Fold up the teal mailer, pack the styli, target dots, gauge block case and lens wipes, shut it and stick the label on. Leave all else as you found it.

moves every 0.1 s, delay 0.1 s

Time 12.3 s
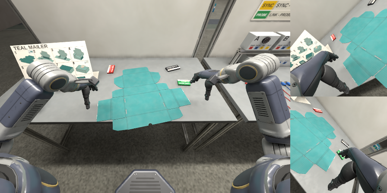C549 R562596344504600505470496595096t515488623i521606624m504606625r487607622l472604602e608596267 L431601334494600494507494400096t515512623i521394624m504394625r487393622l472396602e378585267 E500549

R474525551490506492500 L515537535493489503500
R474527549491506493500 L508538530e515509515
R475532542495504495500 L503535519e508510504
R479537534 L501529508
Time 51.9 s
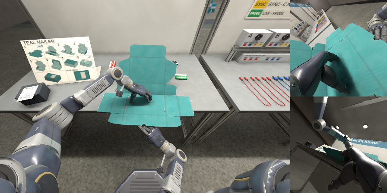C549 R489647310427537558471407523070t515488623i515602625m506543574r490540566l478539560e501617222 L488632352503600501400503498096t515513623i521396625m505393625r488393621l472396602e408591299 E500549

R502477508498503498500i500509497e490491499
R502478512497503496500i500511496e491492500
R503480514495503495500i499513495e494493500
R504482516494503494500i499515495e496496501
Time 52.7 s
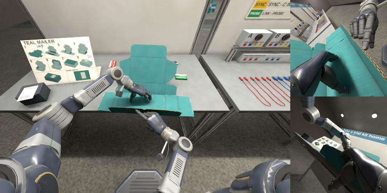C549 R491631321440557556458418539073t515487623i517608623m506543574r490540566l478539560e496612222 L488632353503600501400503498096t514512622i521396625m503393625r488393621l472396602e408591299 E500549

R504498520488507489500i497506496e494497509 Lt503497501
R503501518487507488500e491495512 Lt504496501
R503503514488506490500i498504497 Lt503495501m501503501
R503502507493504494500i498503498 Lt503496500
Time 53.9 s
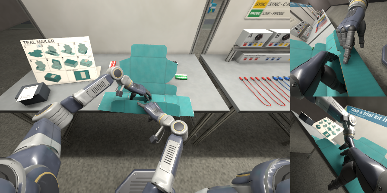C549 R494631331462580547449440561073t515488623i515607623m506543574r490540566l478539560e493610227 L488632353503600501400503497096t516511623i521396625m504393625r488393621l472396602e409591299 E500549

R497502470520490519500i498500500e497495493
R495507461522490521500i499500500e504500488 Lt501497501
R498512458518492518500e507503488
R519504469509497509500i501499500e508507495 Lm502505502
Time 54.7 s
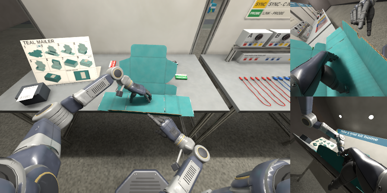C549 R509628311440554558461416538072t515488623i515606623m506543574r490540566l478539560e496613224 L488632352503600501400503497096t516511623i521396625m504393625r488393621l472396602e408591299 E500549

R556484499491502491500e539533519
R553485504490501489500e555537518
R551485509488500488500e572537516 Lt500497500
R549485511487500488500e586531513
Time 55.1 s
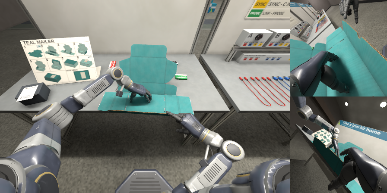C549 R533622312451571550450430550072t515488623i515606623m506543574r490540566l478539560e513627231 L488632352503600501400503497096t516511623i521396625m504393625r488393621l472396602e408591299 E500549

R548486511487501488500
R546488514488500488500
R543489521488498487500
R537490532489497487500e588479529
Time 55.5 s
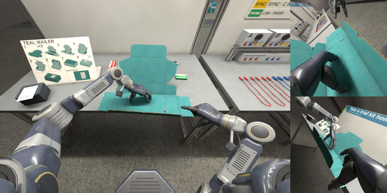C549 R554617317466588534438452562072t515488623i515606623m506543574r490540566l478539560e554635237 L487632353502600501400503497096t516510622i521396625m504393625r488393621l472396602e408591299 E500549

R527494546491495489500
R518497555492492490500
R514499558492491489500
R511503557493492490500
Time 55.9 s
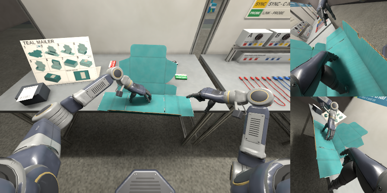C549 R566615337479596517425473561072t515488623i515606623m506543574r490540566l478539560e587623253 L487632352503600501400503497096t516510622i521396625m504394625r488393621l472396602e408591299 E500549

R505509556495493492500
R498515555497494493500
R494520554497495493500e495470543
R493519543498496495500e493475535
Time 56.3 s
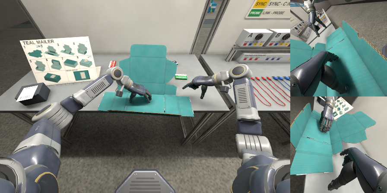C549 R567620361489599506417487554072t515488623i515606623m506543574r490540566l478539560e595607275 L487632352503600501400503497096t516510622i521396625m504394625r488393621l472396602e408591299 E500549

R496510522500498497500 Lt499497500
Lm501504502
hold
hold
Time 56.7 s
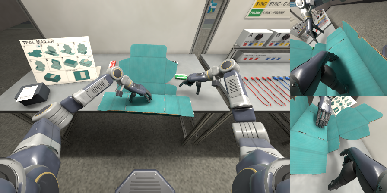C549 R566623370493600504415492552072t515488623i515606623m506543574r490540566l478539560e593599285 L487632352503600501400503497096t516510622i521396625m504394625r488393621l472396602e408591299 E500549

hold
hold
R500502500
hold
R499501500
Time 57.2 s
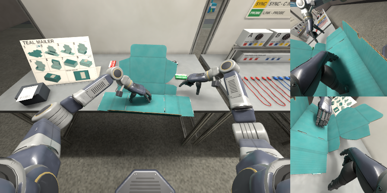C549 R566624370493600505415491552072t515488623i515606623m506543574r490540566l478539560e593600284 L487632352503600501400503497096t515509622i521396625m504394625r488393621l472396602e408591299 E500549

Lm502504502
hold
Lt500499501
hold
hold
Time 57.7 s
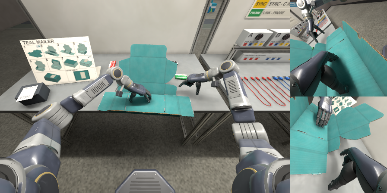C549 R566624370493600505415491552072t515488623i515606623m506543574r490540566l478539560e593600284 L488632352503600501400503497096t515509622i521396625m504394626r488393621l472396602e408591299 E500549

hold
Lm502503501
hold
Lm502502501
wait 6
Lm502501501
hold
hold
R495511503500495499500
R488521506499491498500
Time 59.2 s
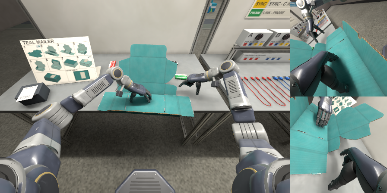C549 R566624370493600505415491552072t515488623i515606623m506543574r490540566l478539560e593600284 L488632352502600501400502497096t516509623i521396625m504394625r488393621l472396602e408591299 E500549

R479516504
R473504499
R477495491501497501500 Lm501501501
R486492484501493502500
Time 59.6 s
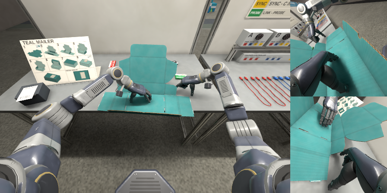C549 R558630371494600503411493546072t515488623i515606623m506543574r490540566l478539560e589601287 L488632352502600501400502497096t516509623i521396625m504394625r488393621l472396602e408591299 E500549

R493491478502489504500 Lt499499500
R495492474502487505500
R490494474501494504500i500499500 Lm501500501
R483497476500502502500
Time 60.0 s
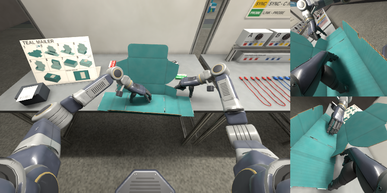C549 R554626363488599505406487532072t515488623i515606623m506543574r490540566l478539560e589604283 L487632352502600501400502497096t515509623i521396625m504394625r488393621l472396602e408591299 E500549

R478499480500506500500e498515483
R475499484500508500500
R473499487499508500500i501500500 Lm502500501
R471499490499507500500i501499500
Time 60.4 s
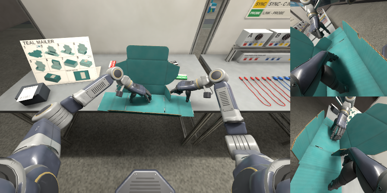C549 R545626354487599506409486539071t515488623i514604624m506543574r490540566l478539560e588612276 L487632352502600501400502497096t515509623i521396625m504394625r488393621l472396602e408591299 E500549

R470500495500508500500i501498501
R470501501500510500500i501498501
R472502507500512501500i501497501
R475502510500513501500i501497501
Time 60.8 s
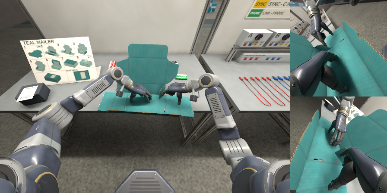C549 R532626352488599507415486551069t515488623i515600625m506543574r490540566l478539560e584616275 L488632352502600501400502497096t515509623i521396625m504394625r488393621l472396602e408591299 E500549

R485501507501509500500i501498501 Lt500499500
R495500503i500499500
Ri500499500
R503500499500498500500
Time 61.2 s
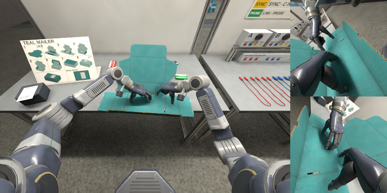C549 R525626355489599509422486561068t515487623i516596626m506543574r490540566l478539560e581617276 L488632352502600501400502497096t515509623i521396625m504393625r488393621l472396602e408591299 E500549

R519499493500490500500
R536498490500483500500
R543498496500483500500e519487501
R544499502499487500500i499505499
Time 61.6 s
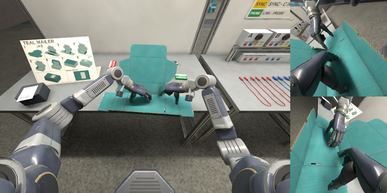C549 R533626353488599508415486550067t515487623i516595626m506543574r490540566l478539560e584616274 L488632352502600501400502497096t515509623i521396625m504393625r488393621l472396602e408591299 E500549

R542498499499492500500i499509498
R538496490i499508498 Lm502501502
R535494480500501500500i500505499
R532493470500502500500
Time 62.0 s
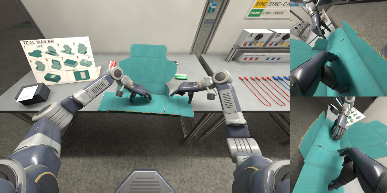C549 R551625351487599506409486538071t515487623i515603624m506543574r490540566l478539560e590612273 L487632352502600501400502497096t516509623i521396625m504393625r488393621l472396602e408591299 E500549

R525497459500500499500
R516502451500496499500e501514467
R506508446499488500500e501512466
R498513446499481500500e506505467 Lm501501501
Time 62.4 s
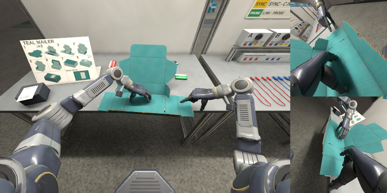C549 R562624334487599507408486538072t515488623i515606624m506543574r490540566l478539560e592618260 L487632352503600501400503497096t516509622i521396625m504394626r488393621l472396602e408591299 E500549

R489514456499478500500e511498475
R481513469499478500500e513493486 Lm501501500
R473508486499486500500e513489497
R471502501499495500500e509490507
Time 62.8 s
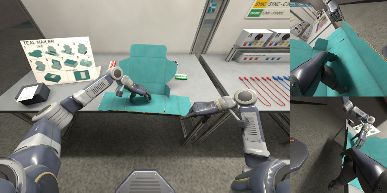C549 R558629315486599503401486509072t515488623i515605624m506543574r490540566l478539560e595618249 L487632352503600501400503497096t515509622i521396625m504394626r488393621l472396602e408591299 E500549

R484495513e508490516
R499492521
R503493526
R499495528
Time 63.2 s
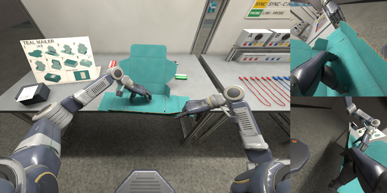C549 R552628320486599501401486504072t515488623i515605624m506543574r490540566l478539560e599613255 L488632352502600501400502497096t515509622i521396625m504394625r488393621l472396602e408591299 E500549

R493498527
R487500524 Lm502500502
R482501521
R478501518
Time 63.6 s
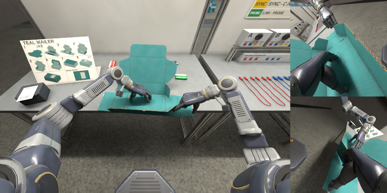C549 R549627331486599501401486504072t515488623i516604624m506543574r490540566l478539560e599609265 L487632352502600501400502497096t515509622i521396625m504394625r488393621l472396602e408591299 E500549

R475501514i498502499e494495517
R474500510e494496515
R473500504i499503499e493500511
R472501497e492503507
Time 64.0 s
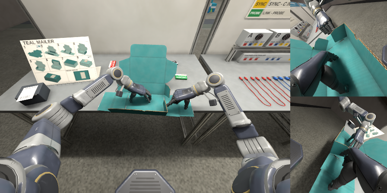C549 R539627338486599501401486505071t515488623i515604624m506543574r490540566l478539560e596607273 L487632352503600501400503497096t516509622i521396625m504394626r488393621l472396602e408591299 E500549

R473500490i500503499
R477499487
R487499490
R496500496
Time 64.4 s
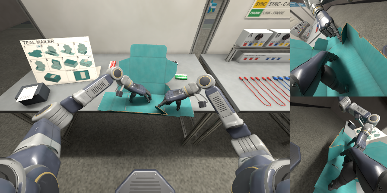C549 R527627335486599501401486505072t515488623i514606623m506543574r490540566l478539560e593609274 L487632352503600501400503497096t515509623i521396625m504393626r488393621l472396602e408591299 E500549

Ri501501500
R503500501 Lt500499500
R516500507i501500500
R532500512 Lm501501500
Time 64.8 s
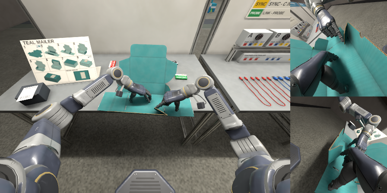C549 R527627334486599501401486505073t515488623i515607623m506543574r490540566l478539560e593609274 L487632352503600501400503497096t515509622i521396625m504393626r488393621l472396602e408591299 E500549

R540500506i501499500
R541500495e513496485
R540497487500503501500i500499500e514500478
R539494482500507502500e511505471
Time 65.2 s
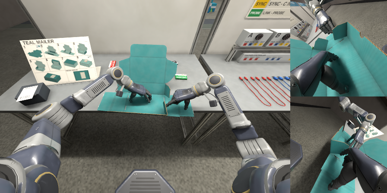C549 R542627336486599501401486505072t515488623i516606623m506543574r490540566l478539560e597608270 L487632352502600501400502497096t516509622i521396625m504393625r488393621l472396602e408591299 E500549

R536496478501511505500 Lm501501502
R533501475502514508500
R529511470505517515500
R525520465507521521500
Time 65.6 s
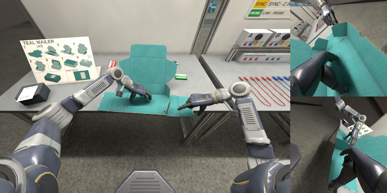C549 R558626327478597506405478520072t515488623i515605623m506543574r490540566l478539560e599614253 L487632352502600501400502497096t515509622i521396625m504393625r488393621l472396602e408591299 E500549

R519523466508522523500
R515524471509521521500e422535472
R509528481509518518500e422525495
R503532490509516515500e432514508 Lm502501501
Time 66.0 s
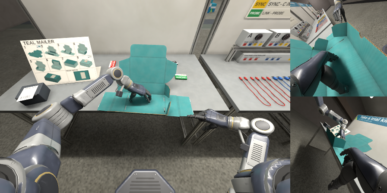C549 R566635314454584530428445542072t515488623i515605623m506543574r490540566l478539560e571632233 L487632353502600501400502497096t515509622i521396625m504393625r488393621l472396602e408591299 E500549

R500534496509514513500e445506512 Lt501499500
R498534499509514512500
R497524499506509508500
R500509499502504502500 Lt501499501
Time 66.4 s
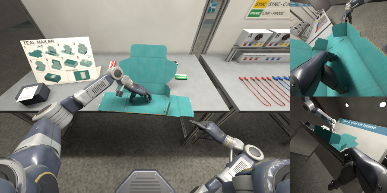C549 R567648312447566553453425547072t515488623i515605623m506543574r490540566l478539560e545636237 L487632352502600501400502497096t516509622i521396625m504393625r488393621l472396602e408591299 E500549

hold
R500500500
hold
hold
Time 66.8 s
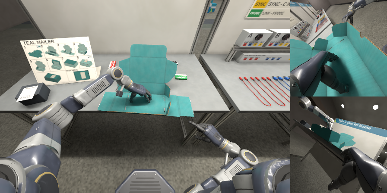C549 R567651312448564556456423547072t515488623i515605623m506543574r490540566l478539560e542635237 L488632352502600501400502497096t516509623i521396625m504394625r488393621l472396602e408591299 E500549

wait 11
Lt500499500m501501502
hold
hold
hold
hold
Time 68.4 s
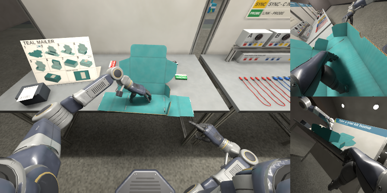C549 R567651312448564556456423547072t515488623i515605623m506543574r490540566l478539560e543636237 L488632352503600501400503497096t515509623i521396625m504394626r488393621l472396602e408591299 E500549

hold
hold
Lm502501500
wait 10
Lm501502502
hold
hold
hold
hold
R496499510500502500500
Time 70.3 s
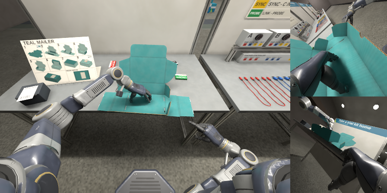C549 R567651312448564556456423547072t515488623i515605623m506543574r490540566l478539560e543636237 L488632352502600501400502497096t515509623i521396625m504394625r488393621l472396602e408591299 E500549

R492497518500503500500 Lt501499500
R491491518500503500500
R494484514500503500500
R496474511500500500500
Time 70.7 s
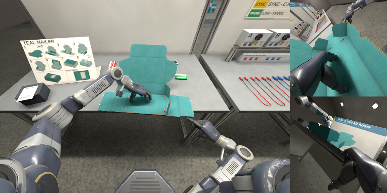C549 R564649318450564558457424548072t515488623i515605623m506543574r490540566l478539560e542635237 L488632352502600501400503497096t516509622i521396625m504394625r488393621l472396602e408591299 E500549

R497466510499496498500
R498464513496490495500
R498465518493484493500i499502499
R497468522493480491500
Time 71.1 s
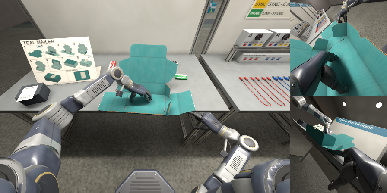C549 R563636323449568552451427548071t515488623i516604624m506543574r490540566l478539560e551636236 L488632352503600501400503497096t516509622i521396625m504393625r488393621l472396602e408591299 E500549

R495471524494478491500
R492473526495476491500i500501500
R490475528496476490500i501500500
R484478526497480491500i501498501
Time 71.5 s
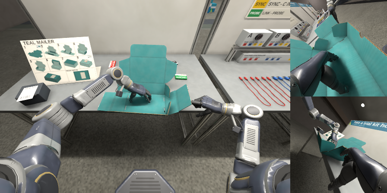C549 R560623333446580526427440534071t515488623i515604624m506543574r490540566l478539560e585625247 L487632352503600501400503497096t516509622i521396625m504394625r488393621l472396602e408591299 E500549

R477481521498485493500i500498501
R470486517499488495500i500498501
R466490515499489495500i500498500 Lm501501501
R463495513499492491500
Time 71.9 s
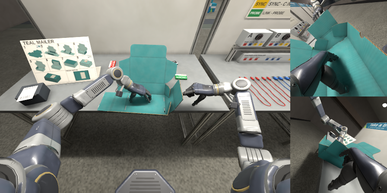C549 R551615342451587509415450515069t515488623i516599625m506543574r490540566l478539560e595612267 L487632352503600501400503497096t516509622i521396625m504394625r488393621l472396602e408591299 E500549

R460497510499495486500
R458498507499498482500i499501500
R461500504499500480500i499501500e497479526
R475501502500501486500i499501500
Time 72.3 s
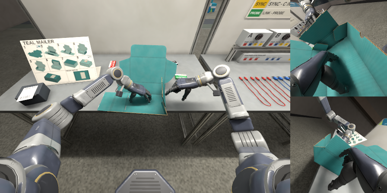C549 R535614347468595502406468508067t515487623i516595626m506543574r490540566l478539560e593605280 L487632352502600501400503497096t516509622i521396625m504394625r488393621l472396602e408591299 E500549

Lt500499501
hold
Lt500499500
Ri499506499
